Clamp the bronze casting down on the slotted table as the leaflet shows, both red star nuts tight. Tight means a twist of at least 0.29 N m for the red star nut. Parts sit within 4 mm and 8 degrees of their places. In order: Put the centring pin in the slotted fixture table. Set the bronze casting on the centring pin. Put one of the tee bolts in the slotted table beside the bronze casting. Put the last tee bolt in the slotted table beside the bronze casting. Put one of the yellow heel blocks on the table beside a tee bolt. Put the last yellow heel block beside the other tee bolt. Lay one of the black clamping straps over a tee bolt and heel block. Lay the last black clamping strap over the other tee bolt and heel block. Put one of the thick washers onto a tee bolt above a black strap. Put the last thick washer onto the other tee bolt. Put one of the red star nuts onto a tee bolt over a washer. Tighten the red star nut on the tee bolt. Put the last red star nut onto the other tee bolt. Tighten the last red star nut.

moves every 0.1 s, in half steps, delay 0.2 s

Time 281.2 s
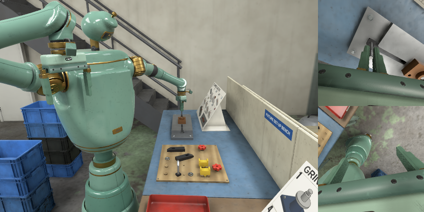C516 R433536403500600500435500424110e365501388 L541631657500600501519501402009e485543624

L497500477
L497500472
L496500465
L494500456
L494500449
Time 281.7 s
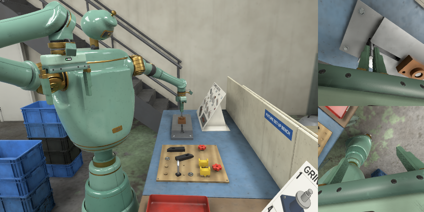C516 R433536403500600500435500424110e364500388 L540631650500600500519500402009e482542625

L492500448
L492500448
L492500450
L493500457
L494500469
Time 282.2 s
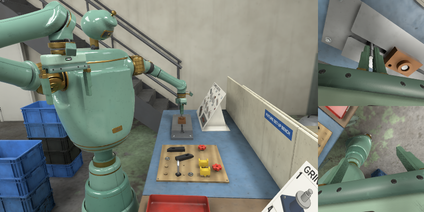C516 R433536403500600500435500424110e364500388 L539631637500600500519500402009e479538626

L496500479
L497500483
L497500488
hold
hold
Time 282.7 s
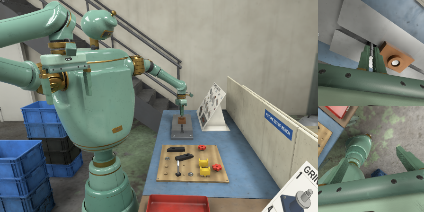C516 R433536403500600500435500424110e364500388 L538631630500600500519500402009e478536627

hold
L500500500500500500521
Le497506501
hold
hold
L500490500
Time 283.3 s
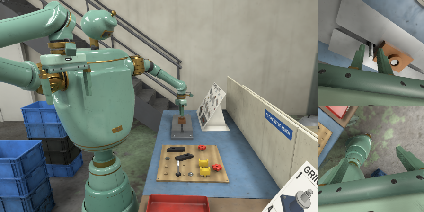C516 R433536403500600500435500424110e365500388 L538631630500600500519500402030e478536627

L500476500
L500462496500502500500
L498456486500508500500
L497462463500512500500e492482503
L498480431499516502500e502486501
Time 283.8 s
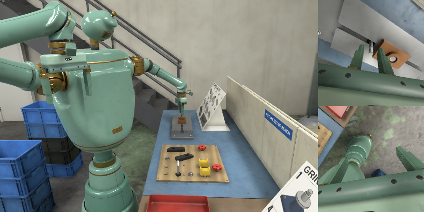C516 R433536403500600500435500424110e365500388 L538626629500600500519500402030e476533627

L499492405499520502500e514492498
L497496394500522500500e524494495
L497496389500522500500e531496494
L496498386500522500500e541498492
L495498388500524500500e549502489
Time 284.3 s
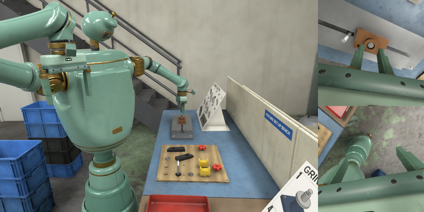C516 R433536403500600500435500424110e365501388 L538621610500600500503500400030e477530627

L496496386497524501500e558502484
L497494385497522501500e570502476
L495498384500522500500e577506469
L493496383500522500500e583506462
L488496385497522501500e584506454
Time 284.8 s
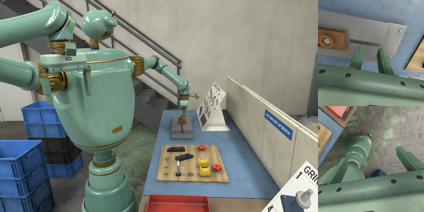C516 R433536403500600500435500424110e365500388 L537620580500600500482500402030e492530624

L487496387498524499500
L486498389500524500500
L486496389500522500500
L486496389497522501500
L482496389497522501500e577500405
